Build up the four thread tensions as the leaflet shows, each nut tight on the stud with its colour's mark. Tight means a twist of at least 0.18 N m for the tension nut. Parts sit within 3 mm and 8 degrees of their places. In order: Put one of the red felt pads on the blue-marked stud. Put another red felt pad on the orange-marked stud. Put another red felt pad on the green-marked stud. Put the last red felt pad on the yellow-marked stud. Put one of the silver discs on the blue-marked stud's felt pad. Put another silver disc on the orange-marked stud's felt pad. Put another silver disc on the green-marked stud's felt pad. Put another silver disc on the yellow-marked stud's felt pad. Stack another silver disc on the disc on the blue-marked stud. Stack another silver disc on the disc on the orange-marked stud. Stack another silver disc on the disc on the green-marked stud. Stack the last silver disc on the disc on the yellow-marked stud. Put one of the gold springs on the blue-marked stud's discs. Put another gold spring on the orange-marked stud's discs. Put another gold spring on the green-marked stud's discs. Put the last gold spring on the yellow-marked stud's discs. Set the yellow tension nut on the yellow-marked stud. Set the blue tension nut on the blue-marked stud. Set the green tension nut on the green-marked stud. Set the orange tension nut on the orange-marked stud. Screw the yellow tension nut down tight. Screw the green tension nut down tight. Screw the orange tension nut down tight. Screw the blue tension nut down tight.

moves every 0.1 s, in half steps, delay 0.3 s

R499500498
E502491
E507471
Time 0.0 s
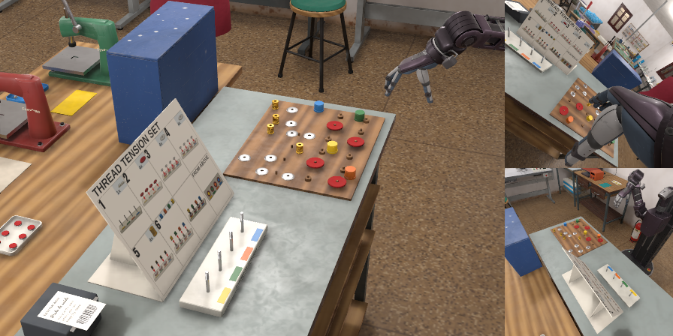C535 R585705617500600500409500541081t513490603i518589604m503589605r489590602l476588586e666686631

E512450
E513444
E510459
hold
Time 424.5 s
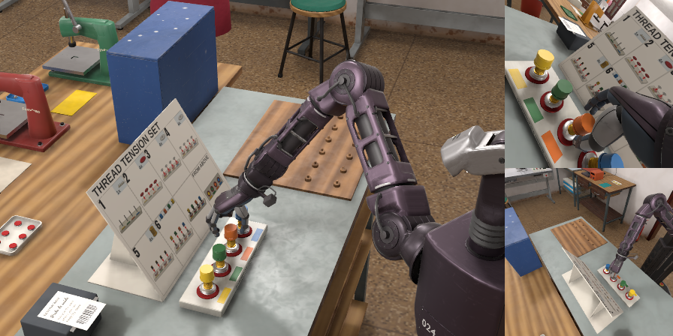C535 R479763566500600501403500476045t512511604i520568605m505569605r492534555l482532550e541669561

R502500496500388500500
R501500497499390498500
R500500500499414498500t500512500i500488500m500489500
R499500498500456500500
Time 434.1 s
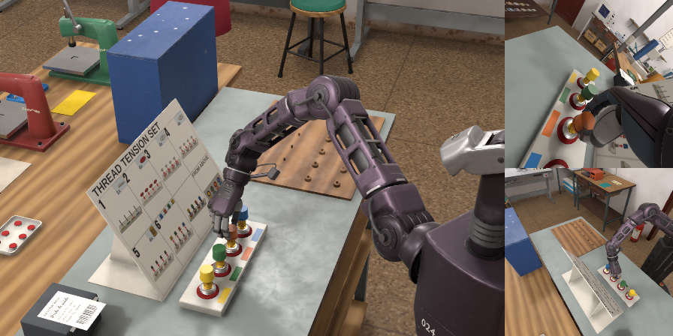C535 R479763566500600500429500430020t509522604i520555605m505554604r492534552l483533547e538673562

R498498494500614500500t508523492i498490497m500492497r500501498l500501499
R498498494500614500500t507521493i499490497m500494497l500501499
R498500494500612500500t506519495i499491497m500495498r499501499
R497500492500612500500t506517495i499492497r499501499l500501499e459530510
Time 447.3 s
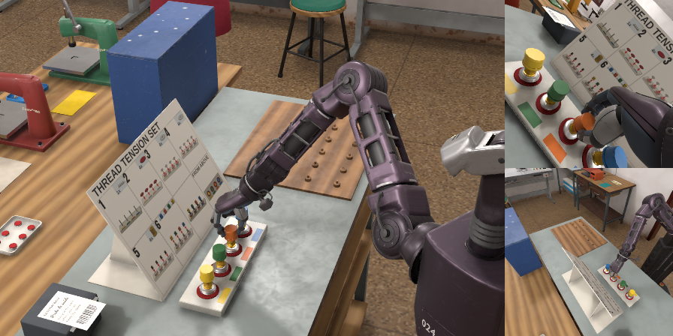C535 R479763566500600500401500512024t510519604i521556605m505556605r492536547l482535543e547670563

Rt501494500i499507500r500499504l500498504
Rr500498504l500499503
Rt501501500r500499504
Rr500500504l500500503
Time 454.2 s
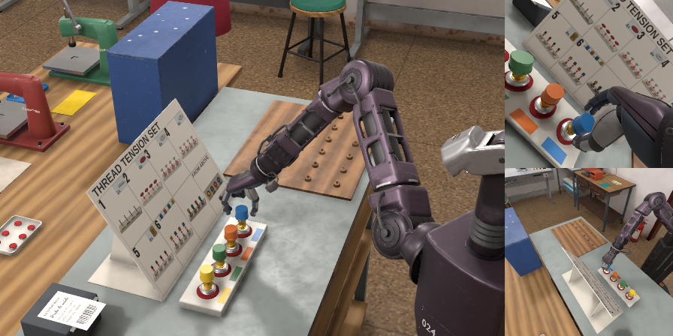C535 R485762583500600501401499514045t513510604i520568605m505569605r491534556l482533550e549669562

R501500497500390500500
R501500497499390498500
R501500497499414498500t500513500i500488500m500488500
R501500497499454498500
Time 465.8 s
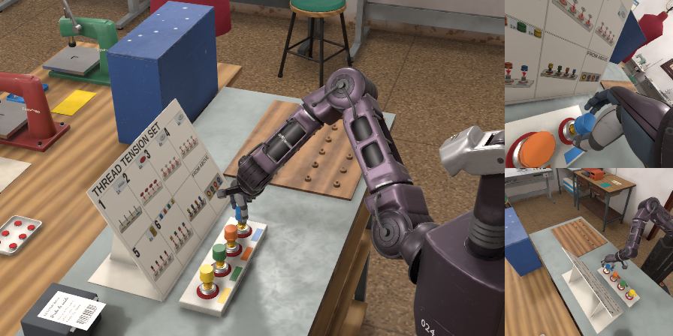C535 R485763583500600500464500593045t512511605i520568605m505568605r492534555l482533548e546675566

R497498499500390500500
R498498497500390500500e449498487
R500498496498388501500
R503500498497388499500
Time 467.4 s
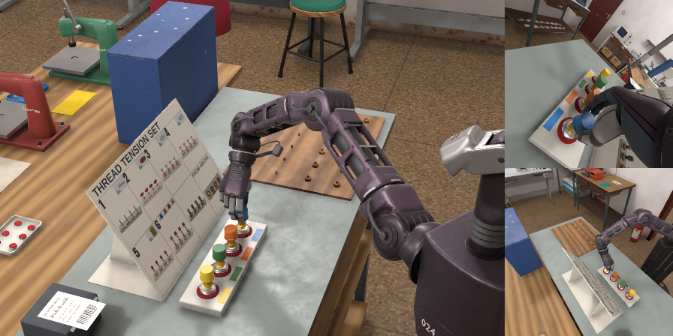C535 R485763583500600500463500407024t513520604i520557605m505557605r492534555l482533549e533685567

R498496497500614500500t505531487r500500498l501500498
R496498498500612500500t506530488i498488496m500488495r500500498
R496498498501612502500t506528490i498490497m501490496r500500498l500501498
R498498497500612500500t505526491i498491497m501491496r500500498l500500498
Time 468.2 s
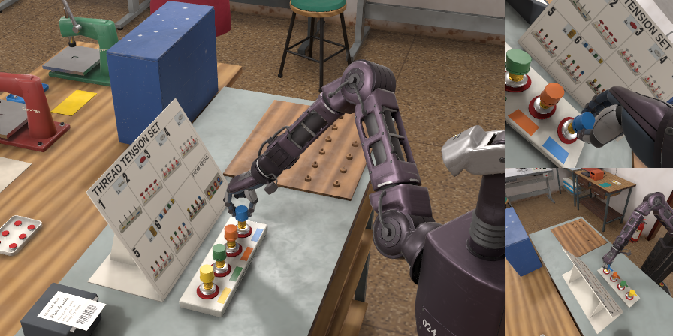C535 R486763583500600500407500537022t511521604i520555605m505555605r492534549l482534544e552671565

R498498497502612499500t505526491i498489497m500489496r500501499l500501499
R498498497502588499500t503513497i499494499m500494498
R498498497502548499500t500499500i501500500m500499500r500499500l500499500e465510494
R498498497501516502500t500497500i500502500m500502500r500499501l500499501
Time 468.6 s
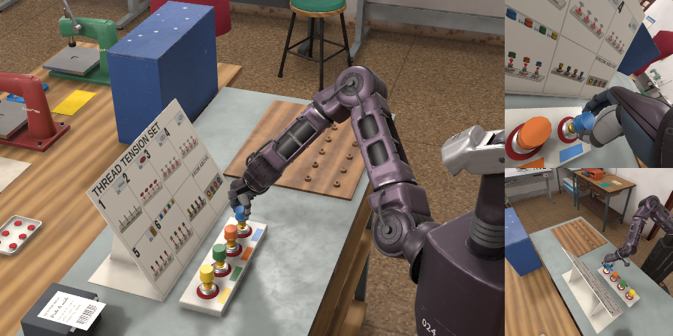C535 R486763583500600499464501593022t511521604i520556605m505556605r491535548l482535543e547676567

Rt501496500i500504500m500504500
Rt501490500i500511500m500510500r500500502l500500501
Rt501491500i499512500m500512500r500500503l501499503
Rt501494500i499507500m500508500l500499502
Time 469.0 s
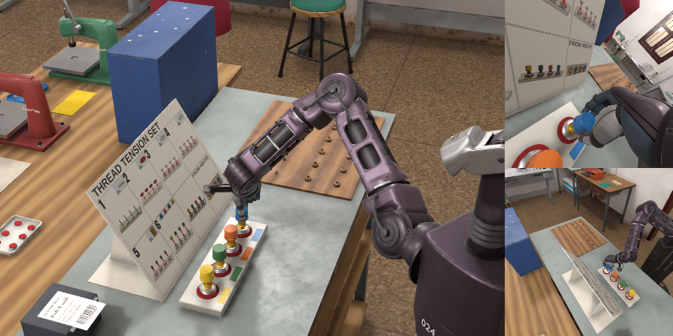C535 R486763583500600500505500600025t510519604i521557605m505557605r492534548l482534543e539678566

Rm500502500r500500505l501499505
R501498497500476500500t501500500i500499500
R500498500500434500500r500500504
R502498499500402500500
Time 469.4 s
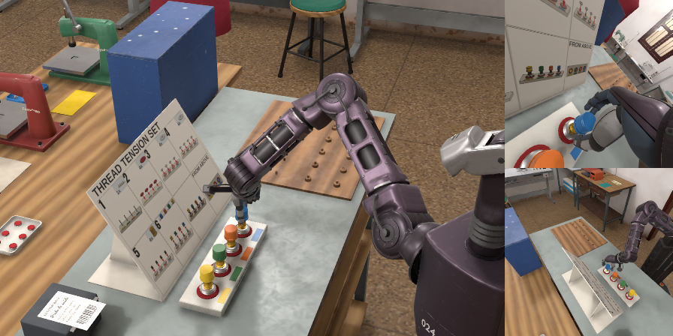C535 R485763583500600500505500600046t512511604i520569605m505569605r492534550l482533546e539678566

R502498496500392500500l500500501
R502498496500390500500
R501500497500390500500e527478490
R499500498500388500500
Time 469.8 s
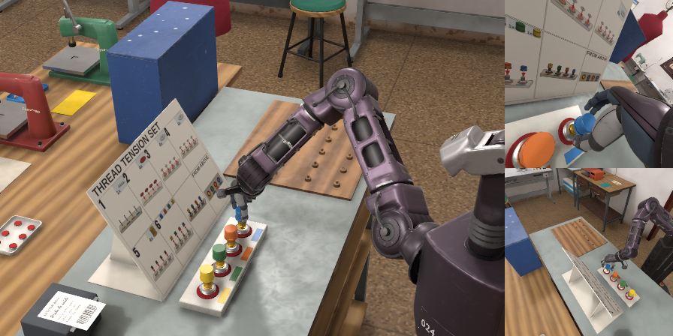C535 R485763583500600500464500593045t512510604i520568605m505568605r492534555l482533549e546675566

R499498498500390500500
R499496498501392502500
R501498497500390500500
R502500499499390498500
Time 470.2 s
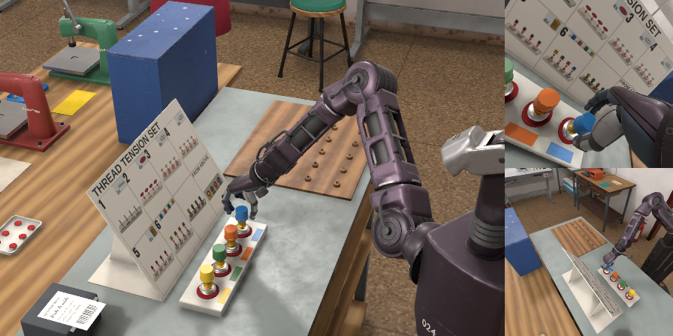C535 R485763583500600500408500538045t512510604i520568605m505568605r492534556l482533550e552670564

R502500499499390498500
R501500497499390498500
R500500496500392500500
R501500497500416500500t500512500i500488500m501488500
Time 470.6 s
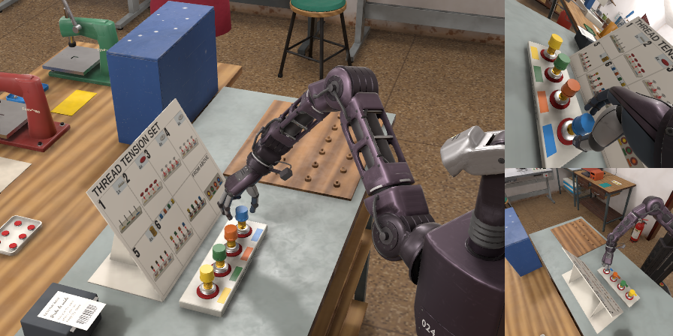C535 R485763583500600501409500459045t512510604i520568605m505568605r492534556l482533550e541673563

R501500497499456498500
R500500496499484498500t500511500i500489500m500489500
R501498497500494500500t501503499i500499499m500499499
R500498496500520500500t502513497i499496499m499496498r500500498l500500498
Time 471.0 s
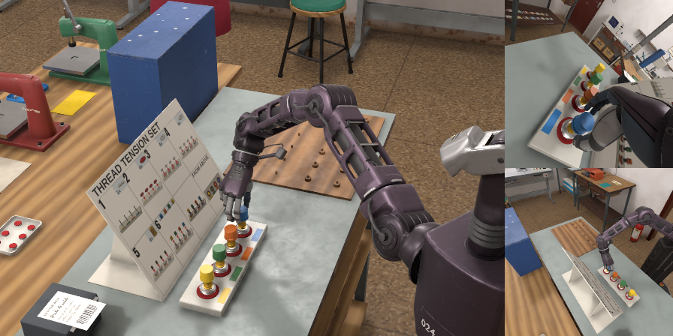C535 R485763583500600500464500407033t512516605i520562605m505562606r492534556l482533550e532685566

R500500496500566500500t502523493i498490497m499491496
R500498496500598500500t503528489i498487496m499489495r500500497l501500498
R500498496501612502500t504529488i498487495m500489495l501501498
R500498496501614502500t505531487i498484495m500486495r500500498
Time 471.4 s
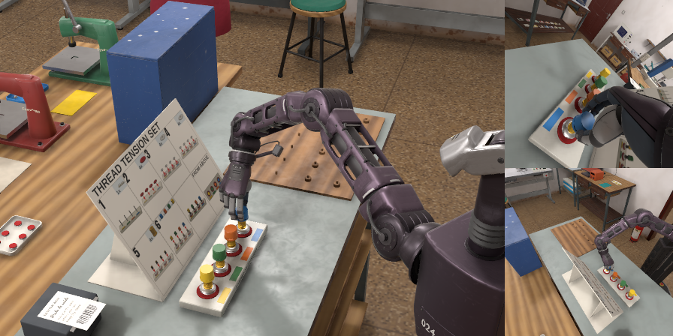C535 R485763583500600500463500407025t512520604i520557605m505557605r492534555l482533550e532685566

R500496496500612500500m500487495r500500498l500500498
R497498495500612500500r500500498l500500498
R497498495501612502500r500500498
R500498496500614500500t506529489i499488496m500490496r500500498l500500498e556516524
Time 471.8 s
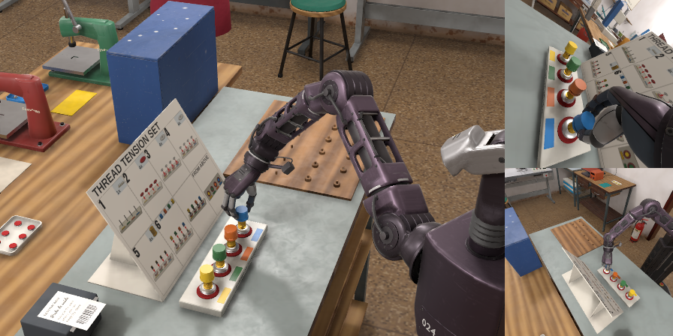C535 R485763583500600500405500468021t511521604i520556605m505555604r492534552l483534547e544671563

R500498496498612501500t507527491i499490497m500491497r500500498e532530527
R498498494500610500500t506524492i498491497m500492497r500501498l500501498
R498498494500612500500t506522493
R497500495500614500500t506520494i499492498m500493497
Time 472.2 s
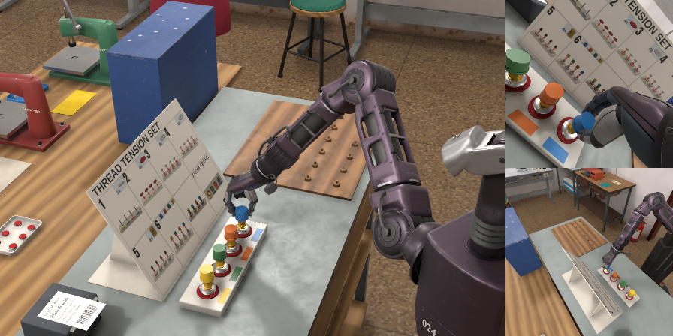C535 R486763583500600500408500538021t510521604i520555605m505554604r492534550l482534545e552671565

R497498495502612499500r500501499l500501500
R497498495502588499500t503510498i499496499m500496499e438518492
R497500495500548500500t499500500i499500500m500499500r500499500l500499500
Rt500498500i499502500m500502500r500499501l500499500
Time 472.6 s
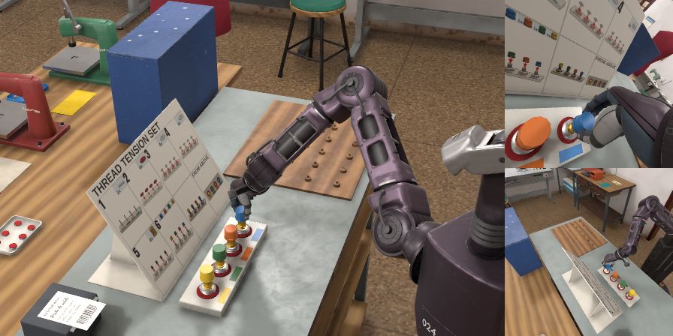C535 R486763583500600500464500593022t510521604i520555605m505555605r492535548l482534543e547676567

R498498497500504500500t501496500i500504500m500503500
Rt503490500i500510500m500510500r500500502l500500501
R500500496t503490500i500511500m500512500r500500503l501499504
Rt502494500i500507500m500508500r500499503l500500503
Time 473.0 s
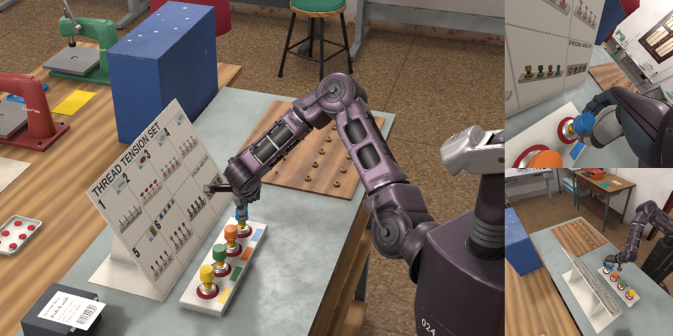C535 R486763583500600500505500600025t509519604i519557605m505557605r492534548l482534543e539678566

Rt501499500r500500505l500499502
Rr500500504l500500501
Rl500500501
R502498499l500500501
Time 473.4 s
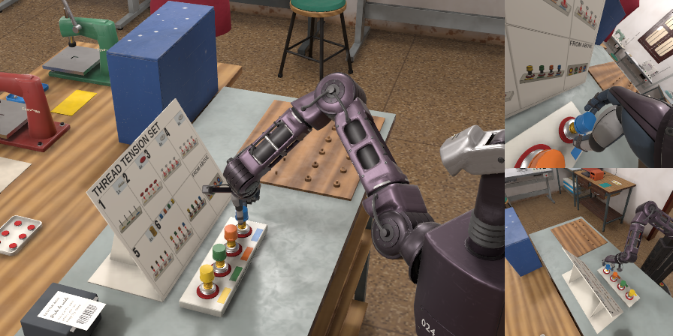C535 R485763582500600500505500600046t512510604i519568605m505568605r492534551l482533546e538678566

Rr500500501l500500501
Rl500500501
Rl501500503
hold
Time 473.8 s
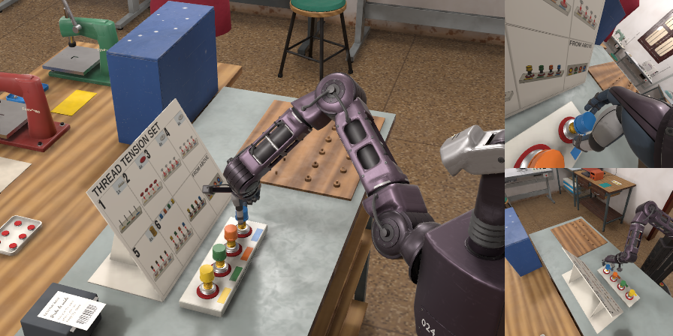C535 R486763583500600500505500600045t512510604i519568605m505569605r492534555l482533547e539678566

R499498498500492500500
R499498498500454500500
R502498499501414502500
R503498498500392500500
R502498496500388500500
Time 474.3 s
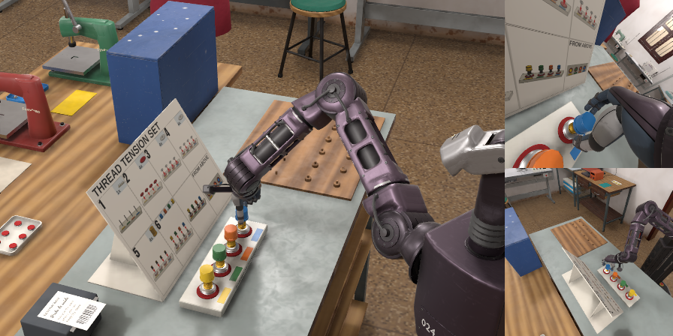C535 R486763583500600500503500600045t512510604i519568605m505569605r492534555l482533550e539678566

R501500497500388500500
R501500497500388500500
R499498498500386500500
R497496499501386502500e447486477
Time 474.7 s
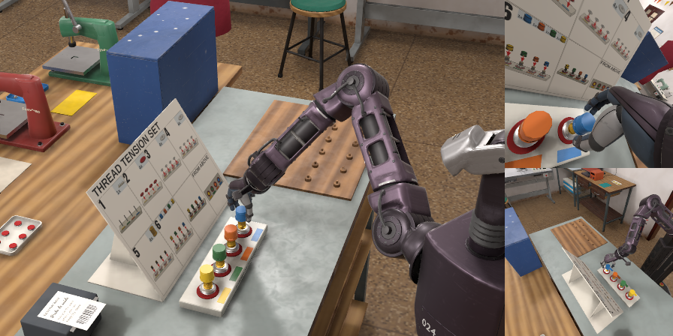C535 R485763583500600500437500578045t512510604i519568605m505569605r492534555l482533550e551673566

R498498497498388501500
R503500498499388498500
R503500498499388498500
R501500497499388498500
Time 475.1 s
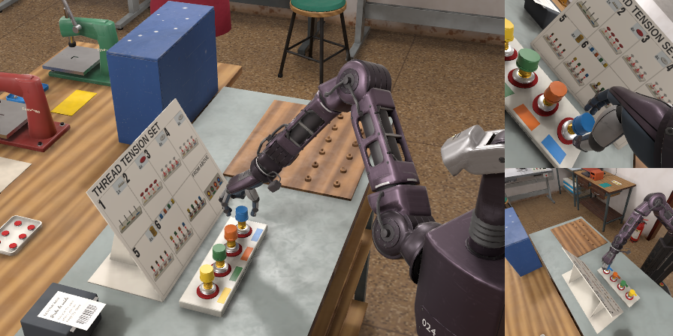C535 R485763583499600501400499496045t512510604i519568605m505569605r492534555l482533550e545670562

R501500497500390500500
R501500497500396500500t500506500i500494500m500494500
R501500497499432498500t500512500i500488500m500488500
R501500497499472498500t500512500i500488500m500488500
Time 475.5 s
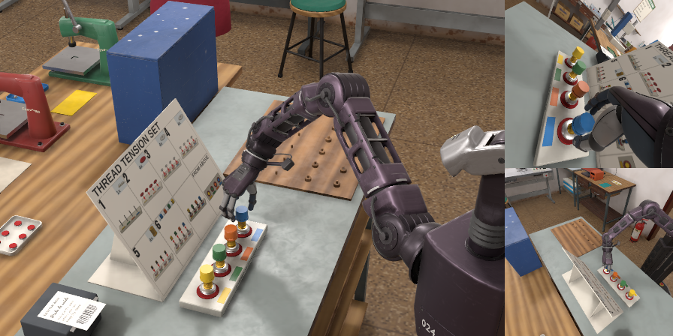C535 R485763583500600500428500431045t512510604i519568605m505569605r492534555l482533550e538678565

R500500496500490500500t501502500i500498500m500498500
R500498496500502500500t501511497i500494498m500495498r500500499l500500498
R501500497500544500500t503524492i499489496m500490495r500500497
R501500497500588500500t503531488i498485495m500486494l500500498
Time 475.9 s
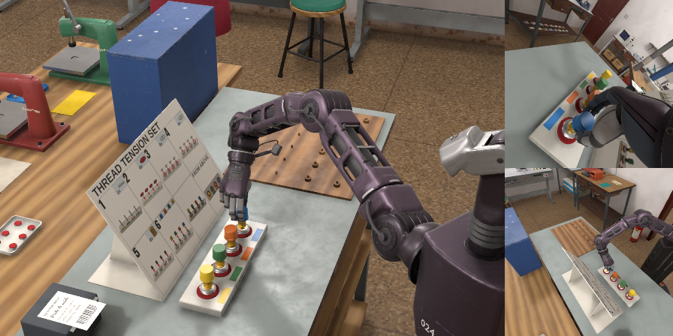C535 R485763583500600500472500404026t512520604i520558606m505558606r492534555l482533550e531686567

R500498496501608502500m500489496r500500498l500500498
R500498496500614500500t505530488i498484495m499488495r500500498
R498498497500614500500r500500498l501500498
R498498497500616500500t507530487r500500498
